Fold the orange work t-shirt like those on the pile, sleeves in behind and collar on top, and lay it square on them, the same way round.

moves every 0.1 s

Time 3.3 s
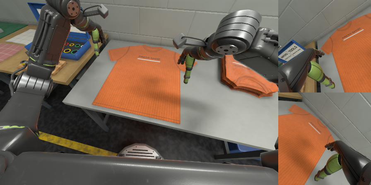C554 R546572332500600500506500600096t515488623i521606624m504606625r487607622l472604602e613551286 L451567370500600500494500400096t515512623i521394624m504394625r487393622l472396602e406567307 E503554

R500499499 L500499499
E490499
E465496
E431492
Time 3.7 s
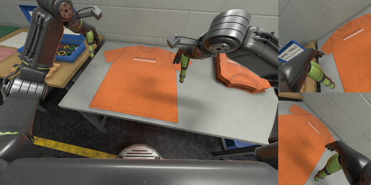C554 R539572335500600500499500600096t515488623i521606624m504606625r487607622l472604602e609551294 L441567365500600499502499400096t515512623i521394624m504394625r487393622l472396602e401567300 E499554

E401488
E386487
E390487
E413490
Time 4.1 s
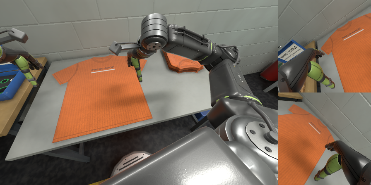C551 R494573342500600500459500591096t515488623i521606624m504606625r487607622l472604602e575552332 L393568331500600500541499409096t515512623i521394624m504394625r487393622l472396602e382568254 E475551

hold
hold
hold
hold
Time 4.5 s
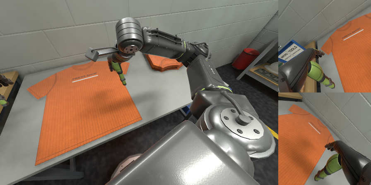C550 R475573339500600500444500583096t515488623i521606624m504606625r487607622l472604602e556552344 L377568310501600500557499418096t515512623i521394624m504394625r487393622l472396602e380569233 E465550

hold
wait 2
R498500500500499500500t500508501i500493501m500492500r500492500l500494503 L505500495500497500500t500492501i500507501m500508500r500508500l500506503
R495501501500498500500t500511501i500488501m500488500r500488500l500491505 L509502492500495500500t500489501i500512501m500512500r500512500l500509505e498499495
R493502502500497500500t500512501i500487501m500488500r500488500 L511503491500493500500t500488501i500513501m500512500r500512500e495495491
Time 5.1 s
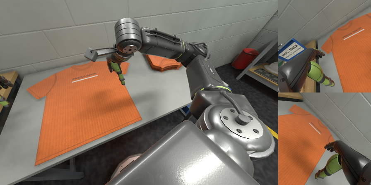C550 R474574340500600500442501582089t515495624i521598626m504599625r488600622l472599605e555553344 L378569308501600500560499420089t515505624i521402626m504401625r488400622l472401605e379569232 E465550

R492502502500496500500t500505500i500496500m500495500r500495500l501494503 L512503491500493500500t500495500i500504500m500505500r500505500l501506503e495493492
R492503503500496500500t500504500i500497500m500495500r500496500l501498501 L513504489500492500500t500496500i500503500m500505500r500505500l501502501e495493491
R492503503501496500500t500509501i500496500m500498500r500497500l500497501 L514505488500491500500t500491501i500504500m500502500r500503500l500503501e496494492
R491503504501496501500t500502500i500498500m500497500 L515506487500490500500t500498500i500502500m500503500e496493493
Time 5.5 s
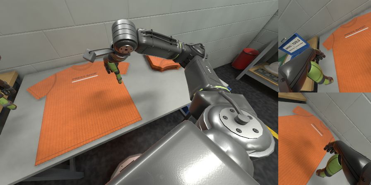C550 R470575341501600500437501578074t515503625i521591626m504592625r488592622l473594608e554554344 L384571304500600500569500428074t515497625i521409626m504408625r488408622l472406608e377566228 E465550

R490503505500495501500t500510500i500496500m500497500 L517507487500489500500t500490500i500504500m500503500e497491496
R489504505500495500500t500497500i500501500m500499500 L518509485500487500500t500503500i500499500m500501500e498494497
R487505505500494500500t500497500l501500500 L519511485500486500500t500503500l501500500e498495498
R485506506500494500500 L519514484500486499500e497487497
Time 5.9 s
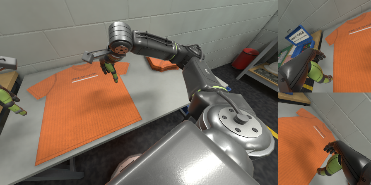C550 R465578344501600500431501573070t515505625i521590626m504590625r488591622l472592608e551555344 L391576298500600501582501442070t515495625i521410626m504410625r488408622l472408608e376563226 E465550

R483506507500493500500 L519516484500485499500e496476496
R483505507500492501500 L519517483500483500500e497470499
R483505508501492501500 L520519483500482500500e498469502
R483506508501493500500e494503501 L519521484500482499500e501473507
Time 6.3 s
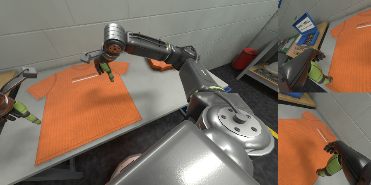C550 R457580347501600500424501565073t515503625i521591626m504590625r488591622l473592608e547557345 L399584292500600501593501464073t515497625i521409626m504410625r488408622l473408608e375552226 E465550

R482505508500493500500e488503500 L518522485500482499500e504477510
R482506507500492500500 L517524486499482499500e505484515
R482506507500492501500 L515523487499482500500e506488517
R483505507500493501500 L513523488500483500500e507493517
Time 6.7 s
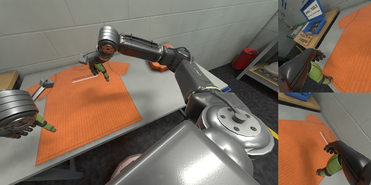C550 R449584351501600500417501555073t515503625i521591626m504590625r488591622l473592608e542559345 L406595286500600500599500490073t515497625i521409626m504410625r488408622l473408608e377544231 E465550

R484506507500493500500 L512523490500483500500e507499517
R485504506501493501500 L510521492500484500500e506500515
R486505506501494501500 L508520493500486500500e506502514
R488503505500495501500 L506518494500488500500e506500512
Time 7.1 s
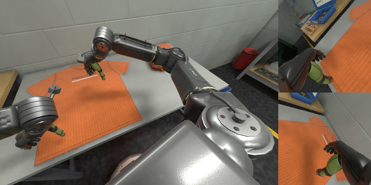C550 R443585354500600500412500547073t515503625i521591626m504590625r488591622l473592608e537559344 L410602282500600501599500511073t515497625i521409626m504410625r488408622l473408608e379543238 E465550

R489502504500495500500 L505518494500490499500e506497510
R490505503500495500500 L505518494500491499500e504497508
R491501503501496501500 L504515495500492500500e506495510
R492503503501496500500 L503515496500493500500e507495510
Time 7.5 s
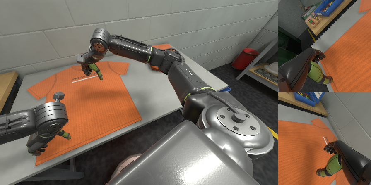C550 R438588356500600500408500540073t515503625i521591626m504590625r488591622l473592608e533560344 L413612280500600501596500527073t515497625i521409626m504410625r488408622l473408608e382542242 E465550

R493503502500497500500 L503514496500494500500e505496508
R494501502500497500500 L503512496500494500500e505497508
R494501501500497500500 L503511496500495500500e504500507
L502507498500497500500e502501504
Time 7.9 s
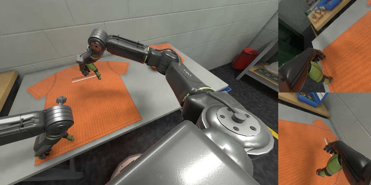C550 R435589358501600500407501536073t515503625i521591626m504590625r488591622l473592608e530561344 L414618279500600500593500536073t515497625i521409626m504410625r488408622l473408608e384541245 E465550

R499499500
L500500499
hold
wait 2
R501498499 L501498499
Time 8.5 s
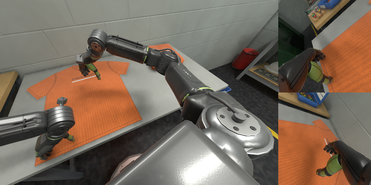C550 R434589358500600500406500535073t515503625i521591626m504590625r488591622l473592608e530561344 L414619279500600500593500536073t515497625i521409626m504410625r488408622l473408608e384541245 E465550

R501498498
R501498498
hold
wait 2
L500502499
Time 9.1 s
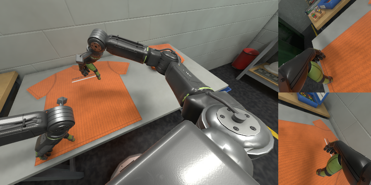C550 R434589358500600500406500535073t515503625i521591626m504590625r488591622l473592608e530561344 L414619279500600500593500536073t515497625i521409626m504410625r488408622l473408608e384541245 E465550

L500504499
L501505499
L501505499
L501504499500500501500
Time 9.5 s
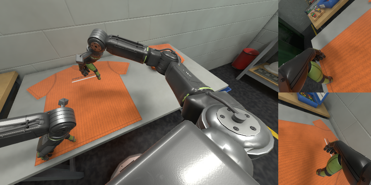C550 R434589358500600500406500535073t515503625i521591626m504590625r488591622l473592608e530561344 L414621278500600500593500536073t515497625i521409626m504410625r488408622l473408608e384543246 E465550

L500504499
L500504499
L500504499
L500504499
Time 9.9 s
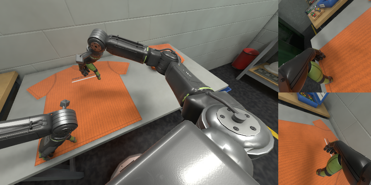C550 R434589358500600500406500535073t515503625i521591626m504590625r488591622l473592608e530561344 L414623278499600500593501536073t515497625i521409626m504410625r488408622l473408608e384544246 E465550

L500504499500500501500
L500503499t500498500i500501500m500501500r500506500l500505501
L501499499500500500500t500493500i500503500m500502500
Lt501488500i500506500m500503500
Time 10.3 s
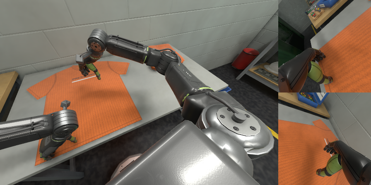C550 R434589358500600500406500535073t515503625i521591626m504590625r488591622l473592608e530561344 L413624279499600501593501536071t515496625i521410626m504410625r488413622l473412609e384545247 E465550

Li500506500m500504500r500503500l500502500
Lt500490500i500506500m500505500r500504500l500503500
Lt500491500i500506500m500506500r500506500l500505500
Lt500491499i500507500m500507500r500506500l500506500
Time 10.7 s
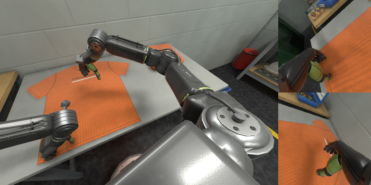C550 R434589357500600500406500535073t515503625i521591626m504590625r488591622l473592608e530561344 L414623278499600500593501536056t515486625i521416626m504415625r488417622l473415609e384545247 E465550

Lt500495499m500506500r500506500l500506500
Li500504500m500505500r500506500l500506500
L500500499i500503500m500505500r500507500l500506500
Ll500505500
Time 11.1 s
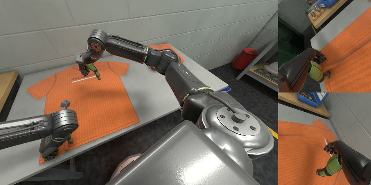C550 R434589358500600500406500535073t515503625i521591626m504590625r488591622l473592608e530561344 L414624278499600500593501536044t515481624i521422626m504422625r488424622l473423609e384545247 E465550

L500501499i500502500r500504500
Lm500502500r500503500l500503500
L501502499t500500501
Li500502500
hold
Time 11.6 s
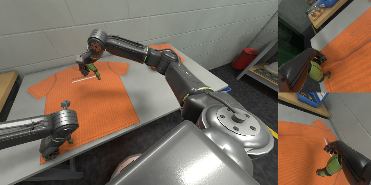C550 R434589358500600500406500535073t515503625i521591626m504590625r488591622l473592608e530561344 L414624279499600501593501536040t515480624i521424626m504426625r488430622l473428609e384545247 E465550

Li500502500m500502500r500501500l500501500
L500502499i500502500r500502500l500502500
Lt500499500
Lm500501500l500502500
Li500502500m500501500r500501500
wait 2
Lt500501500i500499500m500499500r500497500l500497500
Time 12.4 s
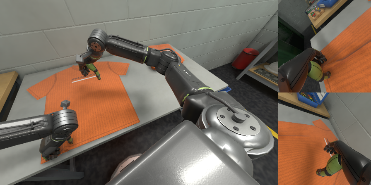C550 R434589358500600500406500535073t515503625i521591626m504590625r488591622l473592608e530561344 L413624279499600501593501536038t515480624i521427626m504428625r488433622l473431609e384545247 E465550

Lt500504500i500495500m500495500r500491500l500492500
Lt500506500i500493500m500492500r500488500l500487500
L501501498t500507500i500493500m500492500r500490500
Lt500507500i500495499m500494500
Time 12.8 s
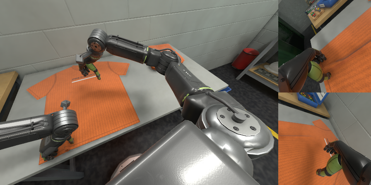C550 R434589358500600500406500535073t515503625i521591626m504590625r488591622l473592608e530561344 L414624278499600500593501536049t515484624i521420626m504420625r488421622l472418609e384545247 E465550

Lt500506500m500496500
L500501499i500498500r500499500
Li500499500
L500502499i500501501m500500501
Lt501503500
hold
Li500501500m499500501
Lt501501501i500501500
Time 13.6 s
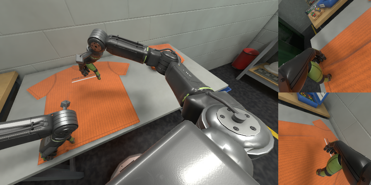C550 R434589358500600500406500535073t515503625i521591626m504590625r488591622l473592608e530561344 L413624278499600500593501536055t515488624i521419626m504418625r488419622l473418609e384545247 E465550

Lm499501501
Lt500495501i500505500m500505500r500505500l500505500
L501502499t500489500m500506500
Li500505500m500506500r500505500l500505500
L501502499t500495500i500506500m500506500r500505500l500505500
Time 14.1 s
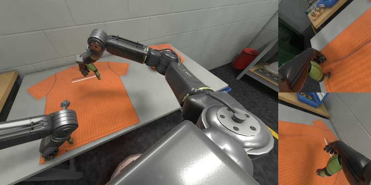C550 R434589358500600500406500535073t515503625i521591626m504590625r488591622l473592608e530561344 L413624279499600501593501536042t514481625i521424626m504425626r488424622l472423609e384545247 E465550

Lt501495500m500505500
Lt502486497i500508499m500504499r500506500l500506500
Lt503471491i500515496m501508497r500506500l500505500
Lt503469490i500516496m501509498r500506500l500505500
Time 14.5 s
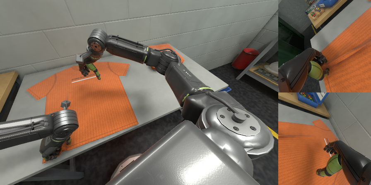C550 R434589358500600500406500535073t515503625i521591626m504590625r488591622l473592608e530561344 L414624278499600500593501536013t516462620i521436624m504432624r488431622l472430609e384545247 E465550

L500500499t501485496i500509498m500506499r500505500l500504500
Lt499502502i500501501r500505500l500505500
Lt499507504m500501501r500505500l500505500
Lt499507503m500501501r500505500l500505500
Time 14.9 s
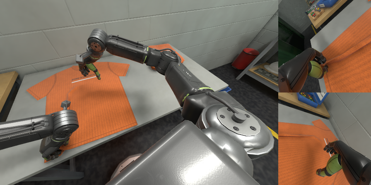C550 R434589357500600500406500535073t515503625i521591626m504590625r488591622l473592608e530561344 L414624278499600500593501536007t516460621i521439624m504436624r488438622l472435609e384545247 E465550

L500500499t500496499i500505499m500504500l500504500
L501501499t501486495i499509498m500506499r500503500l500503500
L501502499t501488496i499508498
Lt501492497i500506498r500502500l500502500
Lt500496499i500504499m500502500r500502500l500503500
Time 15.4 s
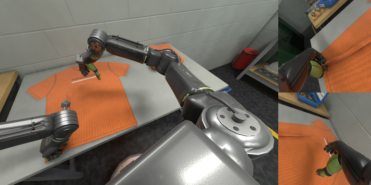C550 R434589358500600500406500535073t515503625i521591626m504590625r488591622l473592608e530561344 L413624278498600500593501536001t516458621i520442624m504441624r488441622l472439609e384545247 E465550

Lt500500501i500502500m500501501r500502500
Lt500503502i500501501m500500501r500502500
Lt500504502i500500501r500502500l501501500
Lr500502500l501502500
Lt499503501r500502500
Lt499503501
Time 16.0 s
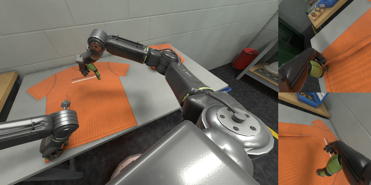C550 R434589358500600500406500535073t515503625i521591626m504590625r488591622l473592608e530561344 L413624279498600500593502536005t516461623i521442625m504441624r488445622l473443609e384545247 E465550

Lt499503501
hold
Lt501492498i500505499m500503500
Lt502480492i500511496m500506498
L501501499t504468483i499518492m500510496r500501500l500501500
Lt504468483i499519492m500510496r500502500l500502500
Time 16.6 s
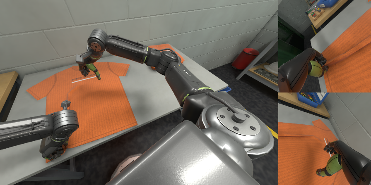C550 R434589358500600500406500535073t515503625i521591626m504590625r488591622l473592608e530561344 L414624279498600500593501536000t516458622i520443625m504444624r488446622l473444609e384545247 E465550

Lt504469483
Lm501509496r500502500
Lt504470483i495519491m501510496r500502500l500502500
Lt504470483
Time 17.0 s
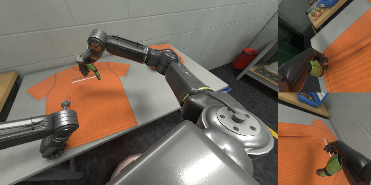C550 R434589358500600500406500535073t515503625i521591626m504590625r488591622l473592608e530561344 L414624278498600500593501536000t516456622i529447624m504445624r488448622l473446609e384545247 E465550

Li493518492
Li491515493m501510496r500501500l500501500
Li492516493r500501500
Lt506471483i495519491m501511495l500501500
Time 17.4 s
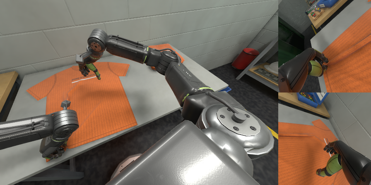C550 R434589358500600500406500535073t515503625i521591626m504590625r488591622l473592608e530561344 L414624278499600500593501536000t514454621i526446625m504444625r488449622l473447609e384545247 E465550

L500501499r500501500
hold
Li499521491
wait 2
L500496499i498521490m502512495r500501500l500501500
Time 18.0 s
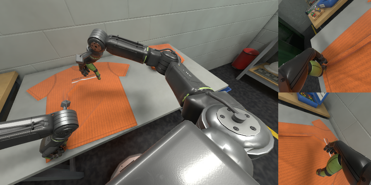C550 R434589358500600500406500535073t515503625i521591626m504590625r488591622l473592608e530561344 L414624279498600500593501536000t511454621i522445626m502444625r488450622l473448609e384545247 E465550

L499492499500501500500
L499487499500502500500t508471483
L499482499500502499500m502513494
L499477498500502499500t508470483e499478494
